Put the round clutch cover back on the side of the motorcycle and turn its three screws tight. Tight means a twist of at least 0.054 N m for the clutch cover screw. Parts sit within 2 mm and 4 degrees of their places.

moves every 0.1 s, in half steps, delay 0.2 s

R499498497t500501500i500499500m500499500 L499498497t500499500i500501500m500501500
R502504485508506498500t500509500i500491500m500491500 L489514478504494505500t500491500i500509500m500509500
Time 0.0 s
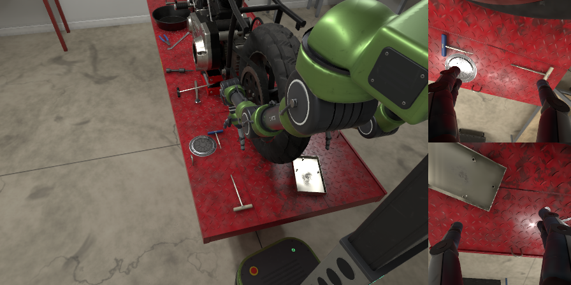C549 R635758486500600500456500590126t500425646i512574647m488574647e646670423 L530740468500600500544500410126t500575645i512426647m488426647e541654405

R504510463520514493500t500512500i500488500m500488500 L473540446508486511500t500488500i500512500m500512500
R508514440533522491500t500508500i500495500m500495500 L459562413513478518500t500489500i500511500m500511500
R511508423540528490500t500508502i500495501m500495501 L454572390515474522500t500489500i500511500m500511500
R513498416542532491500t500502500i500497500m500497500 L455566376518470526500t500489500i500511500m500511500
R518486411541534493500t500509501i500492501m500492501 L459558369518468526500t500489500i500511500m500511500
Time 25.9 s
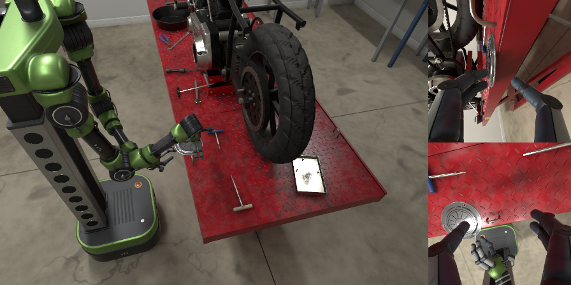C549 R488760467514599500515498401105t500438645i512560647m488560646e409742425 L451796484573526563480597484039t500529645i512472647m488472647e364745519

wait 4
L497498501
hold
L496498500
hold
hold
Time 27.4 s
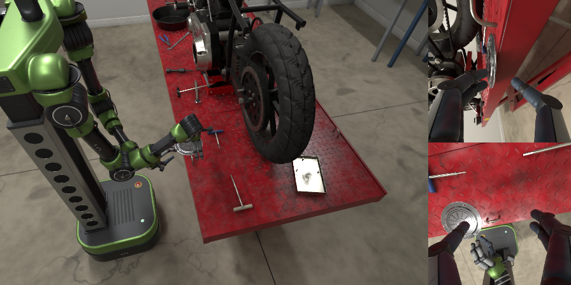C549 R488760467514599500515498401105t500438645i512560647m488560646e409742425 L453796485573526563480596483039t500529645i512472647m488472647e363745520

hold
hold
hold
L499500502
hold
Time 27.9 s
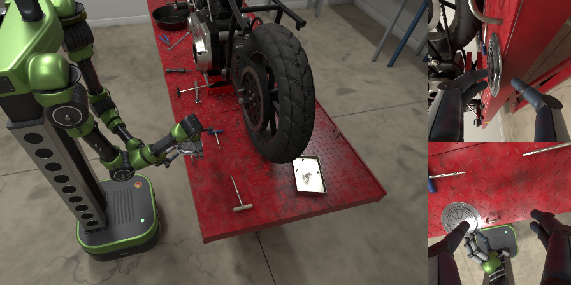C549 R488760467514599500515498401105t500438645i512560647m488560646e409742425 L458796490573527563480596483039t500529645i512472647m488472647e364745520

Lt500497500i500504500m500504500
Lt500496500i500505500m500505500
Lt500496500i500505500m500505500
Lt500496500i500505500m500505500
Lt500496500i500505500m500505500
Lt500496500i500505500m500505500
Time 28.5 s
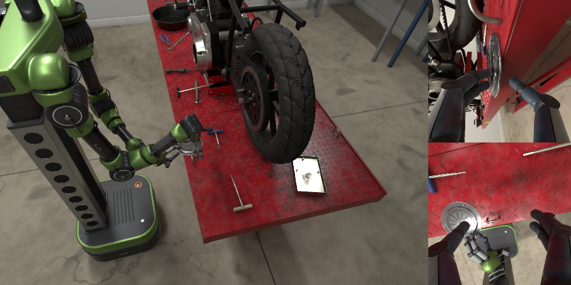C549 R488760467514599500515498401105t500438645i512560647m488560646e409742425 L458796490573526563480596483031t500525645i512477647m488477647e364745520

Lt500496500i500505500m500505500
Lt500496500i500505500m500505500
Lt500496500i500505500m500505500
Lt500496501i500505500m500505500
Lt500496501i500505500m500505500
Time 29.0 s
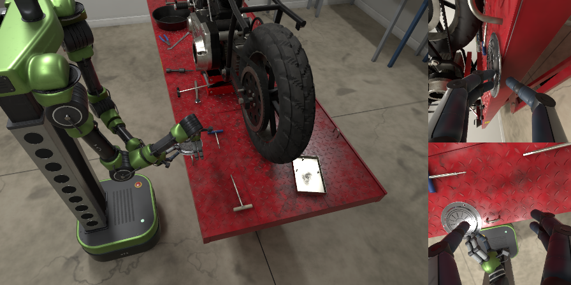C549 R488760467514599500515498401105t500438645i512560647m488560646e409742425 L458796490573526563480596483018t500519645i512484647m488484647e364745520

Lt500496500i500505500m500505500
Lt500494500i500501500m500501500
Lt500494500
Lt500495500i500500499
Lt500494499
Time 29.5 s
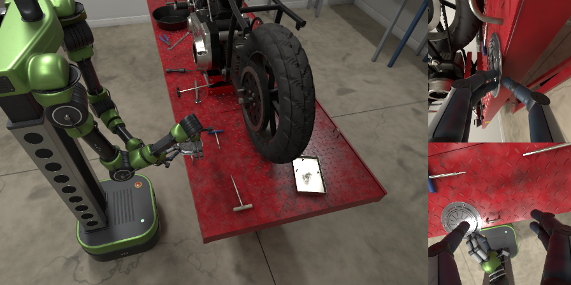C549 R488760467514599500515498401105t500438645i512560647m488560646e409742425 L458795490573526563480596483007t500512646i512488647m488488647e364745520

Lt500494497i500507498m500507498
Lt500486492i500515494m500515494
Lt500478485i500523489m500522489
Lt500476484i500524488m500522489
L498500499500500500500i500525488
hold
